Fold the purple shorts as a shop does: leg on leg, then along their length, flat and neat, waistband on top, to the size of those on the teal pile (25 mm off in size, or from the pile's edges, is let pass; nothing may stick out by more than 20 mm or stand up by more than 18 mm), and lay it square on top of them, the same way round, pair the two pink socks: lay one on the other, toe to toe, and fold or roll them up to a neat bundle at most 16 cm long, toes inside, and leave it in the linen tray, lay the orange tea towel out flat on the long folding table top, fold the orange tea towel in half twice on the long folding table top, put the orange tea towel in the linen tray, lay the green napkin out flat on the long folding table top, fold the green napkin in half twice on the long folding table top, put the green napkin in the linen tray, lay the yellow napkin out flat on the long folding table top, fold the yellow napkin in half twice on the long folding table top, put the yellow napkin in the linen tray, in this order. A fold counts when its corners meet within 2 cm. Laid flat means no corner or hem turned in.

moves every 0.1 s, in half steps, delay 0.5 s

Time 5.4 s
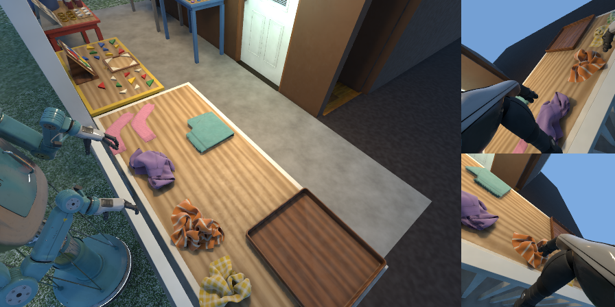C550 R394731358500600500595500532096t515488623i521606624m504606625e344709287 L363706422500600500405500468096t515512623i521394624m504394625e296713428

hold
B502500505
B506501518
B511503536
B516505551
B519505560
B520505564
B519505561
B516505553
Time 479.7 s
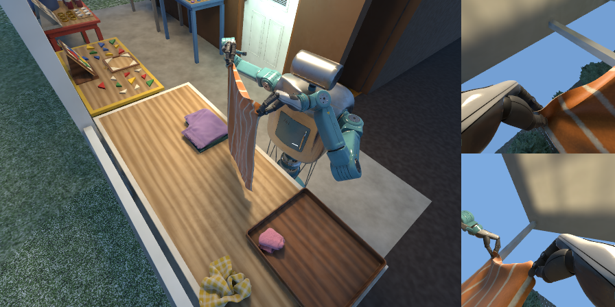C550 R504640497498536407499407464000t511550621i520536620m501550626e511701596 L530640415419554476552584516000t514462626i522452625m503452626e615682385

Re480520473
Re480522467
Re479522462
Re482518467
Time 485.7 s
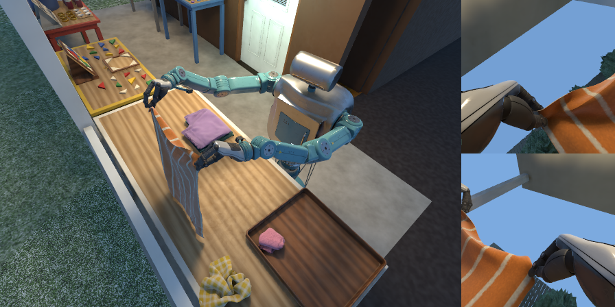C550 R428649430467546417483411458000t511550621i520536620m501550626e492687519 L479648361419545462541589519000t514462626i522452625m503452626e590679403

hold
hold
hold
hold
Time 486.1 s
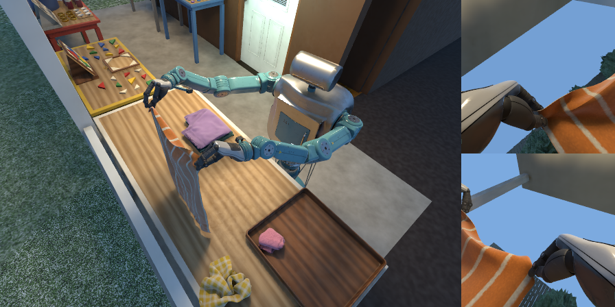C550 R428649430467546417483411458000t511550621i520536620m501550626e492687518 L479648361419545462541589519000t514462626i522452625m503452626e590679403

hold
hold
hold
hold
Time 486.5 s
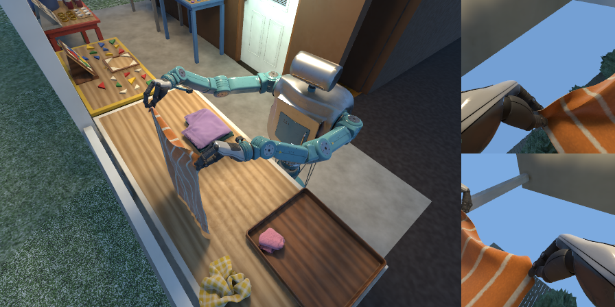C550 R428649430467546417483411458000t511550621i520536620m501550626e492687519 L479648361419545462541589519000t514462626i522452625m503452626e590679403

hold
hold
hold
hold
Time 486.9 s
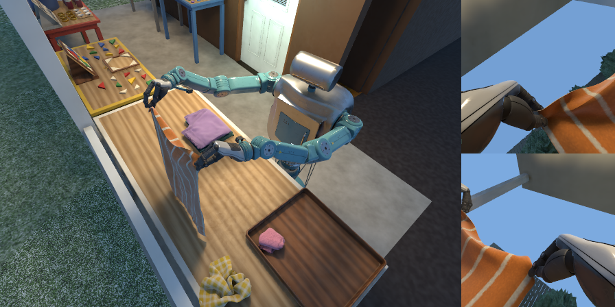C550 R428649430467546417483411458000t511550621i520536620m501550626e492687519 L479648361419545462541589519000t514462626i522452625m503452626e590679403

hold
hold
hold
hold
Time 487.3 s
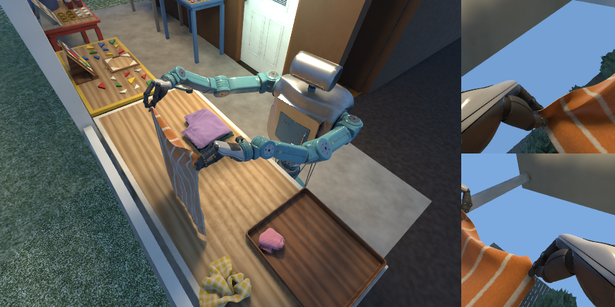C550 R428649430467546417483411458000t511550621i520536620m501550626e492687519 L479648361419545462541589519000t514462626i522452625m503452626e590679403

hold
hold
hold
hold
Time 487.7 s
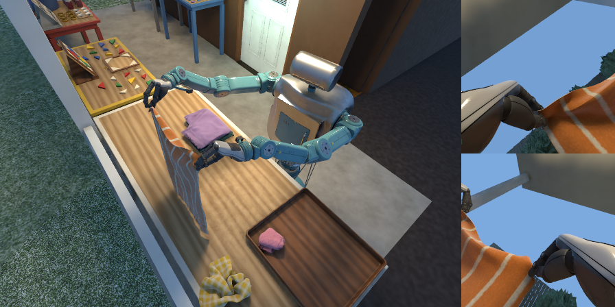C550 R428649430467546417483411458000t511550621i520536620m501550626e492687519 L479648361419545462541589519000t514462626i522452625m503452626e590679403

hold
hold
hold
hold
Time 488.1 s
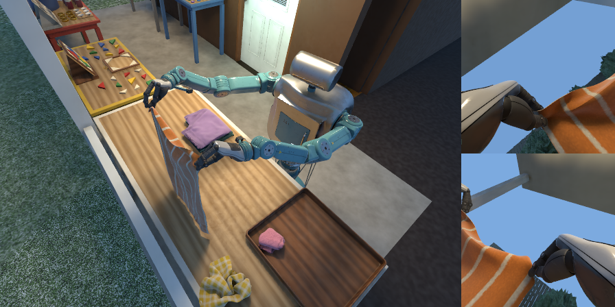C550 R428649430467546417483411458000t511550621i520536620m501550626e492687519 L479648361419545462541589519000t514462626i522452625m503452626e590679403

hold
hold
R505510504500498500500 L506512505500502500500
R512518507499494502500 L516524509501504498500
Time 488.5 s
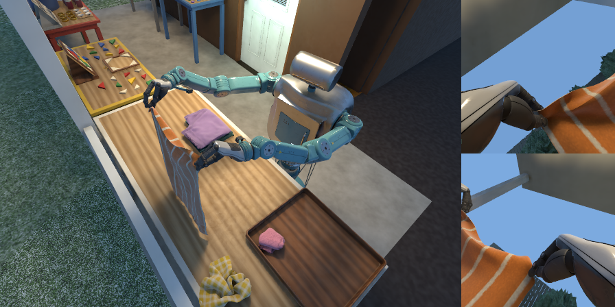C550 R428649430467546417483411458000t511550621i520536620m501550626e492687519 L479648361419545462541589519000t514462626i522452625m503452626e590679403

R521526516499492502500 L526532515503504500500
R530530523500490500500 L536530525502506501500
R537530531501488498500 L543530533500506500500
R543528533501484498500 L546528532500506500500
R543526533503480500500e496528542 L546528532501508496500e547532468
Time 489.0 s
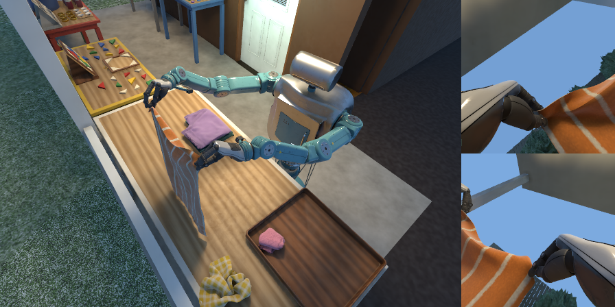C550 R428650431468546417484411458000t511550621i520536620m501550626e491690520 L480650362419545463541589519000t514462626i522452625m503452626e592683400

R540526530506476499500 L546528529503508492500
R540528533508476499500 L543528530503508492500
R538532533510478497500 L541532529503508492500
R536530532508480499500 L538530529502510494500
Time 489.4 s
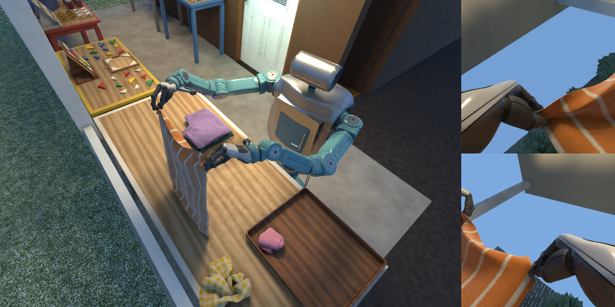C550 R435656436474545415487411457000t511550621i520536620m501550626e490699529 L488656367418546466542589518000t514462626i522452625m503452626e600695392

R537528531508482499500 L538530529501510496500
R538530529508484499500 L538530529501508496500
R538530529507484500500 L538530529501508496500
R537530531507484500500 L538530529502508497500
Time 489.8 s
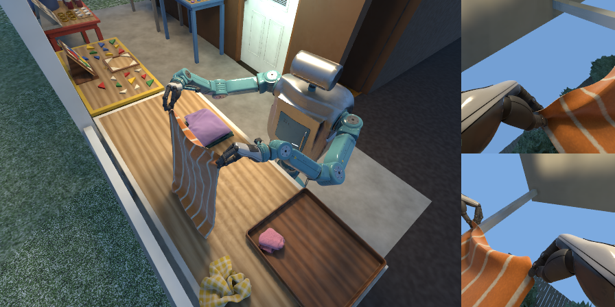C550 R444662442487549414494413451000t511550621i520536620m501550626e489704536 L497662373418549471546587517000t514462626i522452625m503452626e610700387

R537532531508484499500 L538534529502508497500e542516487
R538534529510486500500 L537534528502508494500
R538536526510488500500e505512536 L536532525502510491500
R536534525510488500500 L538532526503510490500
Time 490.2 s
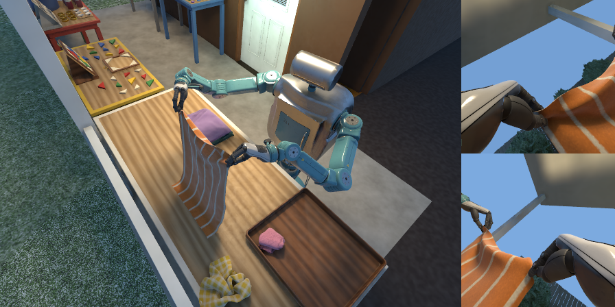C550 R453669449498554416499416446000t511550621i520536620m501550626e490708542 L505669380418552476550585515000t514462626i522452625m503452626e618705384

R536534525510488500500 L538534526503510490500
R536534525510488503500 L536536525503510490500
R534534525510490503500 L535538527500512490500
R534536525509490502500 L537536528500510490500
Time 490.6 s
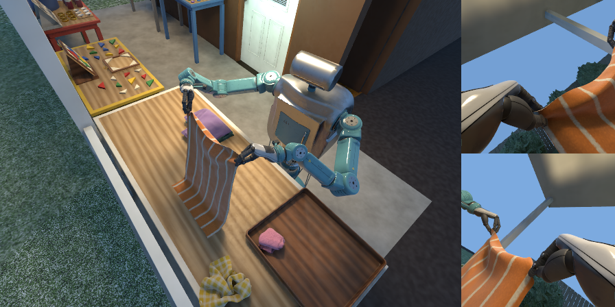C550 R461676455506559420505419441000t511550621i520537620m501550626e491712549 L513676386419555481554584513000t514462626i522452625m503452626e626708382

R535538527507488500500 L538536526502508491500
R535540527509486502500 L536538525502508491500
R535538527509488502500 L535538524502508491500
R535538527509488502500 L534538525502508491500
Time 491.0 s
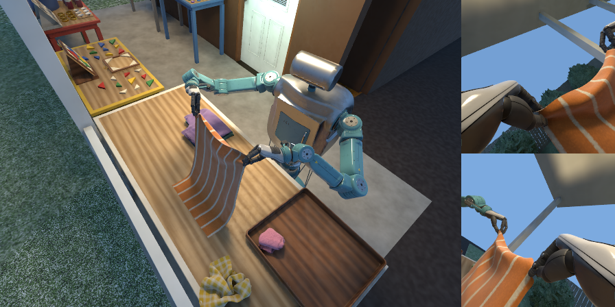C550 R469683460511565425511424436000t511550621i520537620m501550626e493714556 L521683391422561488560579510000t514462626i522452625m503452626e635709380

R532536527507488500500 L531538526500508493500
R526530522507490500500e511502526 L526532522500508493500
R518522513504492501500 L518522516
R510510507 L510510507
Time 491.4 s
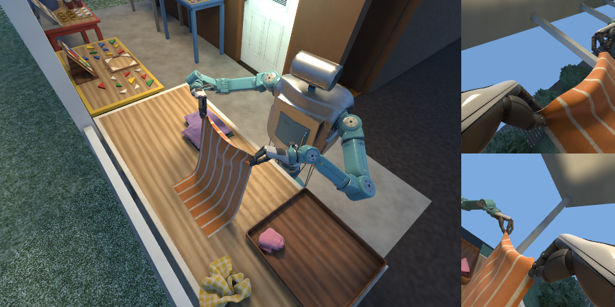C550 R476691466517569430517428433000t511550621i520537620m501550626e495717563 L529691397425566493565575506000t514462626i522452625m503452626e643711380

R503504502
L500500500501502498500
hold
L500498500500500500500
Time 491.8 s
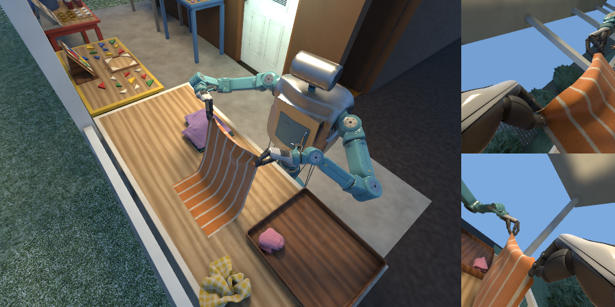C550 R482698471521573435523431431000t511550621i520537620m501550626e498718568 L535699402428569497569572503000t514462625i522452625m503452626e649712380

hold
L500500500
hold
hold
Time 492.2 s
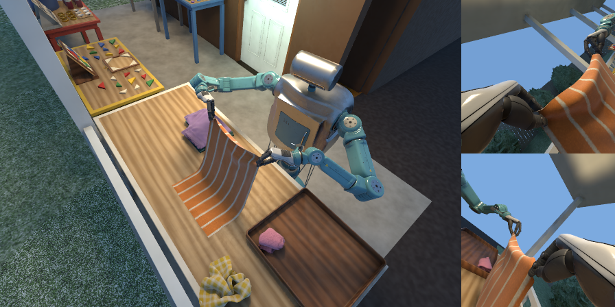C550 R483699472522573435524432431000t511550621i520537620m501550626e498719568 L536700403429570498570571503000t514462625i522452625m503452626e650712380

hold
hold
hold
hold
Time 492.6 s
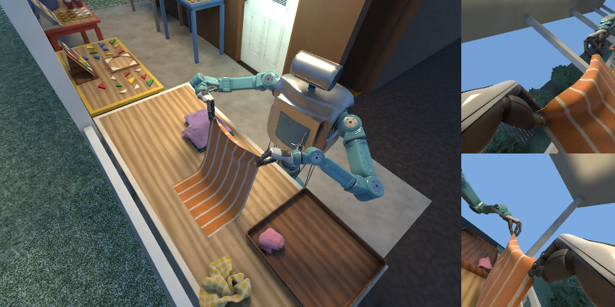C550 R483699472522573435524432431000t511550621i520537620m501550626e498719568 L536699403428570498570572503000t514462625i522452625m503452626e650712380

hold
hold
hold
hold
R500502500 L500502500
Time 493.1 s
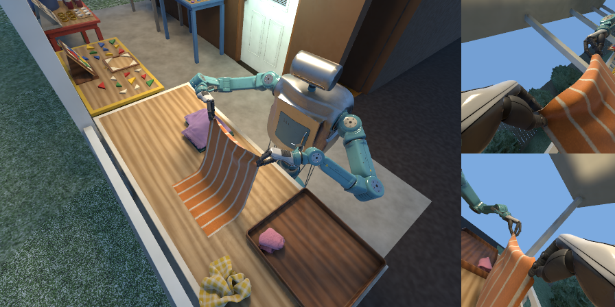C550 R483699472522573435524432431000t511550621i520537620m501550626e498719568 L536699403428570498570572503000t514462625i522452625m503452626e650712380

Re505490504 Le506492505
Re509484504 Le510484507
R500500500e512480504 Le512480511
Re512480504 Le512482511
Re514478505 Le510482513
Re513478502 Le510482513
R500498500e513478502 Le509482512
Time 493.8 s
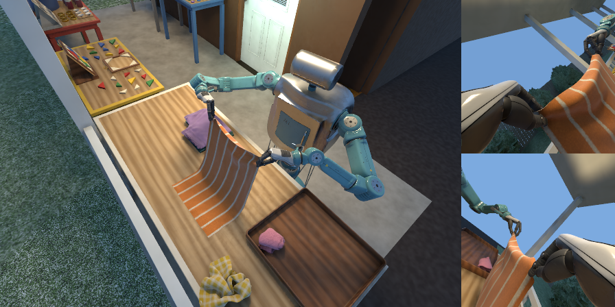C550 R483699472522573435524431431000t511550621i520537620m501550626e499717569 L536699402428570498570572503000t514462625i522452625m503452626e651710381

Re510482503 L500500500e507484510
Re508486503 L500498500e505488506
R500498500
hold
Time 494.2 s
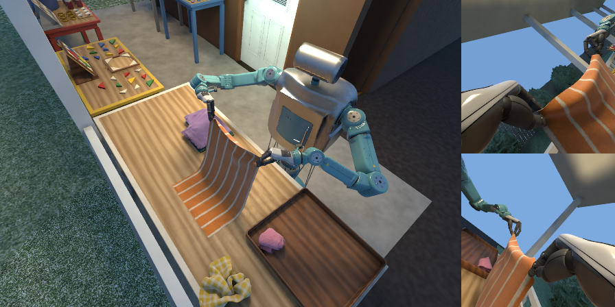C550 R483699472522573435524431431000t511550621i520537620m501550626e502713569 L536700403428570498570572503000t514462625i522452625m503452626e653706384

hold
L500498500
hold
hold
